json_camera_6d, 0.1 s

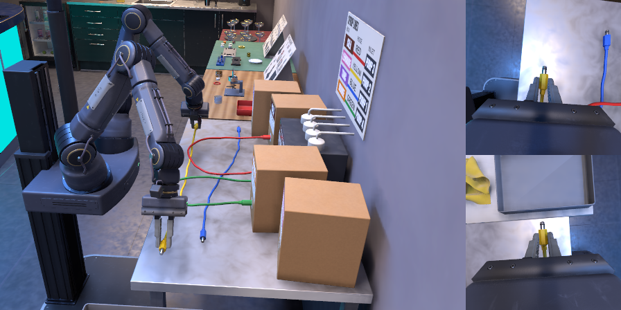R -179 226 1063, -4 100 4, -100 -4 1, 17. L -155 -126 1747, -2 61 79, 100 5 -1, 17. Base. Camera 779, 4 -89 -46
{"right": {"position": [-0.179, 0.226, 1.063], "rotation": [-0.011, 0.036, -0.999, -0.999, -0.043, 0.010], "gripper": 0.017}, "left": {"position": [-0.155, -0.126, 1.747], "rotation": [0.042, -0.792, 0.609, 0.999, 0.047, -0.008], "gripper": 0.017}, "base": [0.000, 0.000, 0.000]}

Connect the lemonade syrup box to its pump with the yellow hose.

{"right": {"position": [-0.179, 0.226, 1.063], "rotation": [-0.011, 0.035, -0.999, -0.999, -0.043, 0.010], "gripper": 0.000}, "left": {"position": [-0.156, -0.126, 1.748], "rotation": [0.044, -0.792, 0.609, 0.999, 0.048, -0.010], "gripper": 0.000}, "base": [0.000, 0.000, 0.000]}
